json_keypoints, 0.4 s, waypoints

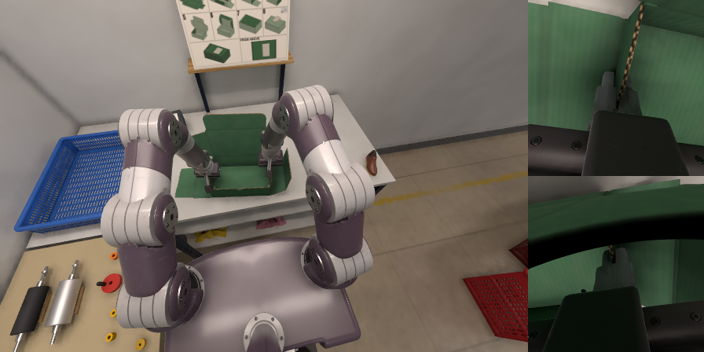R 474 -133 58, 10 -2 -99, -13 -99 0, 2. L 511 118 27, 29 -4 -96, -15 -99 -1, 7. Base. Head -11 57. Camera 11 -13 754, 53 -11 -84, -20 -98 0
{"right": {"points": [461.6, -131.0, 176.9, 475.5, -122.1, 57.5, 472.7, -143.9, 57.6]}, "left": {"points": [475.7, 122.1, 141.8, 508.9, 104.4, 27.1, 512.9, 130.8, 27.3]}, "base": [0.0, 0.0, 0.000], "head": [-0.199, 0.999]}

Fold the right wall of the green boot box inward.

{"right": {"points": [460.8, -130.2, 174.0, 476.0, -109.4, 54.3, 470.0, -157.0, 54.9]}, "left": {"points": [478.7, 122.5, 141.1, 510.2, 108.3, 25.7, 513.2, 128.1, 25.9]}, "base": [-0.1, 0.0, 0.000]}
